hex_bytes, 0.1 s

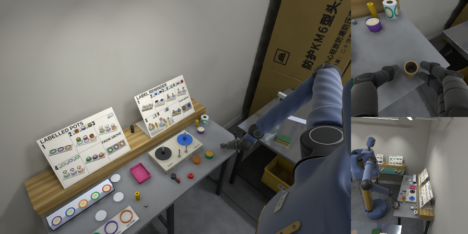R 373 1117 992, -10 75 65, 99 0 16, 50, tips 0 -37 177, 15 35 178, -15 36 178. Base. Camera 1155, 0 66 75, 100 0 0

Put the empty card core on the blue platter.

800800800800800800AFA80081A8008007E68008007E3801800800800
